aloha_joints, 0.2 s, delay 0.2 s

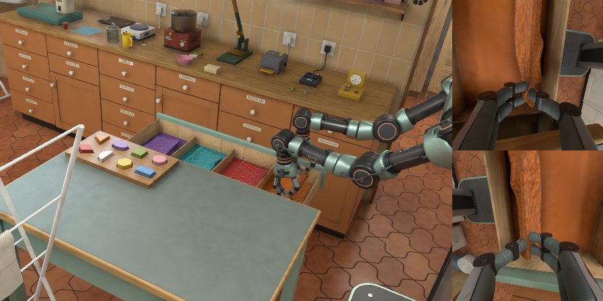R joints 40 -16 49 -10 -101 9, 555 -87 784, -20 0 -98, 98 2 -20, 1, tips 0 -9 143, 12 9 145, -12 9 145. L joints 37 -13 54 -5 -103 9, 552 108 784, -20 -6 -98, -98 -1 20, 0, tips 0 8 143, 12 -8 145, -12 -9 145. Torso joints 716. Base. Camera 179 1504 1811, 36 -78 -52, -88 -47 9
[0.649, -0.220, 0.944, -0.086, -1.792, 0.156, 0.00, 0.000, 0.008, 0.143, 0.012, -0.008, 0.145, -0.012, -0.009, 0.145, 0.693, -0.277, 0.850, -0.174, -1.758, 0.163, 0.01, 0.000, -0.009, 0.143, 0.012, 0.009, 0.145, -0.012, 0.009, 0.145, 0.716, 0.000, 0.000, 0.000]

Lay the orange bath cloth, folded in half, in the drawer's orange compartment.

[0.656, -0.229, 0.849, -0.156, -1.574, 0.168, 0.00, 0.000, -0.008, 0.134, 0.012, 0.006, 0.138, -0.012, 0.005, 0.138, 0.714, -0.267, 0.730, -0.191, -1.526, 0.176, 0.00, 0.000, 0.007, 0.134, 0.012, -0.005, 0.138, -0.012, -0.006, 0.138, 0.716, 0.000, 0.000, 0.000]
